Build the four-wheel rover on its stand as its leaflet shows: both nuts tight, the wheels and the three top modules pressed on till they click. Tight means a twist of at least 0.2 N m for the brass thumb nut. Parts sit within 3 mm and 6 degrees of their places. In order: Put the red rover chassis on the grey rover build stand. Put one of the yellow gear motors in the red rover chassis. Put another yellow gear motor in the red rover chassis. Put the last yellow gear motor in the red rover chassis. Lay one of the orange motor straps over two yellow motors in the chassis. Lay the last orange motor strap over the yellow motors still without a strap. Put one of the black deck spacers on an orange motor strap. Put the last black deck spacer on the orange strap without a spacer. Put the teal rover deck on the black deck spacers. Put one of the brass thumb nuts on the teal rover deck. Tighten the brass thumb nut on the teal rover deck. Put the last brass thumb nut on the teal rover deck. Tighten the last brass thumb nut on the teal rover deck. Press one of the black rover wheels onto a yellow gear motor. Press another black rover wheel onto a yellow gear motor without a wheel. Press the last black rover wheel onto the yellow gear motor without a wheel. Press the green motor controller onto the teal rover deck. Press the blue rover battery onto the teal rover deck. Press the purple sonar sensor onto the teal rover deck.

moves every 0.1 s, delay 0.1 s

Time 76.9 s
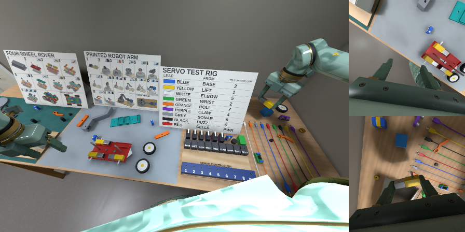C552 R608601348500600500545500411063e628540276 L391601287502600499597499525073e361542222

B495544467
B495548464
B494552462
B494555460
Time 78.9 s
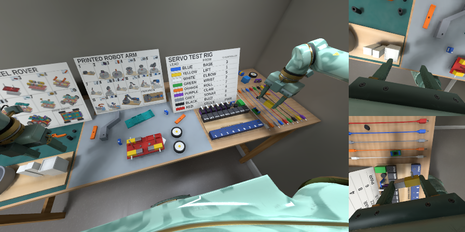C552 R608601348500600500545500411063e629540278 L391602288502600499597499525073e363542221

hold
R499500500
R492500498500498500500
R483500496500495500500
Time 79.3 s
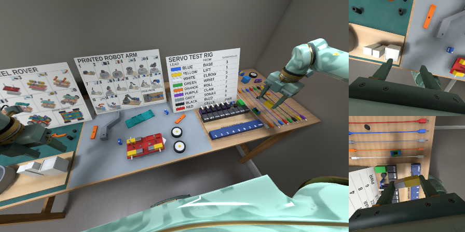C552 R608601348500600500545500411063e629540278 L391602288502600499597499525073e363542221

R467501492500490500500
R453503488500486500500
R444504486500484500500
R441505486499483501500
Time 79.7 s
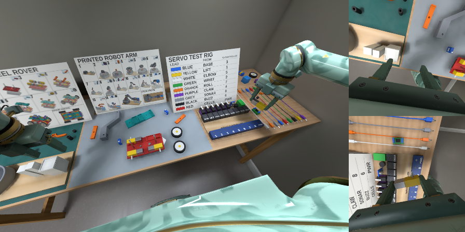C552 R592602344501600500559500419063e628541282 L391602288502600499597499525073e363542221

R442505486499482501500
R442504487500482501500
R441503486500482501500e480502528
R440503485500482500500
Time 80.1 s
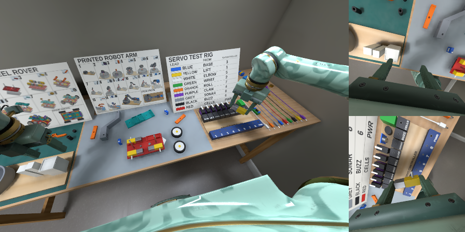C552 R567604338500600500578500437063e621543292 L391602288502600499597499525073e363542221

R440503485500482500500
R440504485499483501500
R440503485500483501500
R440502485500482500500
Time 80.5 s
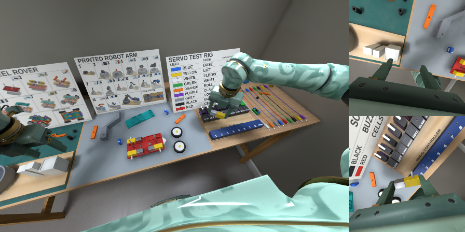C552 R542606332501600499591499459063e607545306 L391602288502600499597499525073e363542221

R439502485500482500500
R439503486500483501500
R440505486500483501500
R440505486500482501500
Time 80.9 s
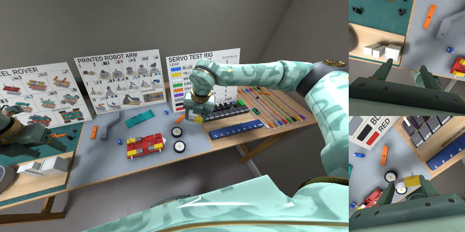C552 R516607325501600499599499484063e585547318 L391602288502600499597499525073e363542221

R441504487500482501500
R441502487500483501500
R443502487500483501500
R446503487501484501500
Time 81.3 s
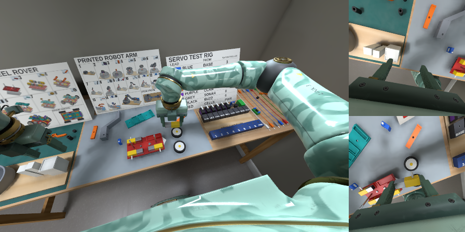C552 R491609320501600499599499510063e560548323 L391602288502600499597499525073e363542221

R458506489501487501500
R472508493500491501500
R487515497
R496520499
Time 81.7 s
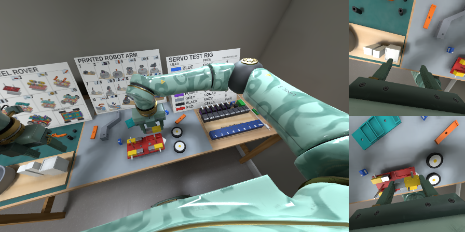C552 R475612315501600499596499527063e547550322 L392602288502600499597499525073e363542222

R500519500
R501512501
R501506500
hold
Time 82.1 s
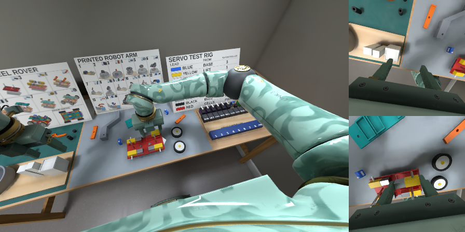C552 R475619315500600499596500527063e547554321 L392602288502600499597498525073e363542221

hold
hold
R500501501500499502500
R500503502499499505500
R500504501499500506500
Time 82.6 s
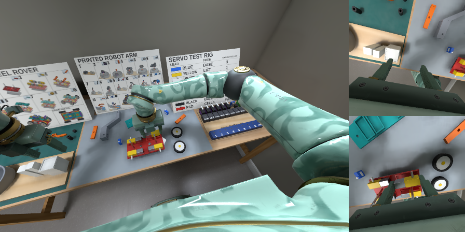C552 R475620316498600499596502528063e548555321 L392602288502600499597498525073e363542221

R500505499499500505500
R500506498
R500507497
R502507498
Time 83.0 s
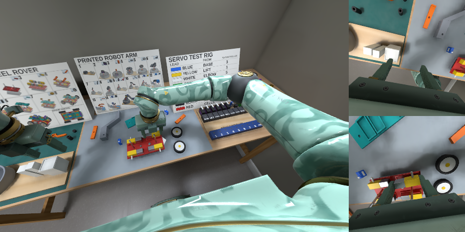C552 R474622316493600498596507528063e551558320 L391602288502600499597498525073e363542221

R503505500
R502504500501500497500
R502505501501500494500
R500504501501500494500
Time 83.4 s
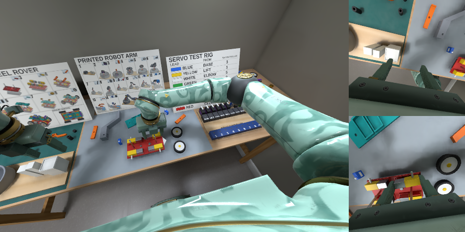C552 R475624316495600499596505527063e549558320 L391602288502600499597498525073e363542222

R500504500501500496500
hold
hold
hold
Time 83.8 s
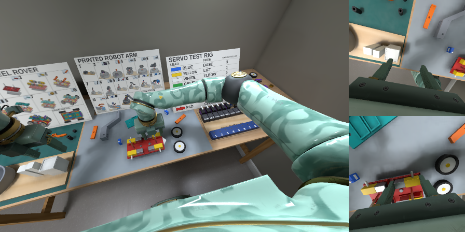C552 R475625316500600500596500527063e546558320 L391602288502600499597498525073e363542221

R500500500500500499514
R500500500500500500510
hold
hold
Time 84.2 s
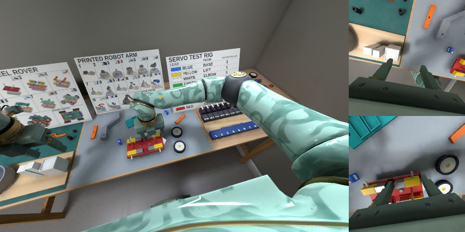C552 R475626316500600500596500527073e546558320 L392602288502600499597498525073e363542221

hold
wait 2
R501481500
R502464500
R506466504500505500500
